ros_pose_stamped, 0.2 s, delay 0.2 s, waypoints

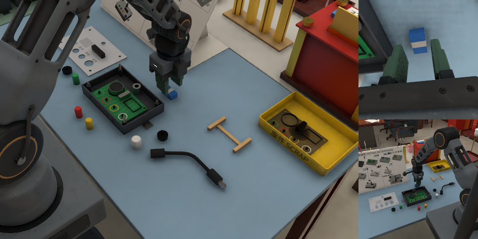R 517 109 46, 0 0 -100, 100 1 0, 37. Base. Camera 10 -482 787, 45 48 -75, 76 -65 4
pose: {position: {x: 0.5174, y: 0.1090, z: 0.0462}, orientation: {x: -0.704, y: -0.710, z: -0.001, w: 0.001}}
gripper: {position: 0.0375}
base: {forward: 0.0000, left: 0.0000, turn_left: 0.000}

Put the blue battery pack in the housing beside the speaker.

pose: {position: {x: 0.5182, y: 0.1086, z: 0.0402}, orientation: {x: -0.707, y: -0.707, z: -0.001, w: 0.002}}
base: {forward: 0.0002, left: 0.0000, turn_left: 0.000}
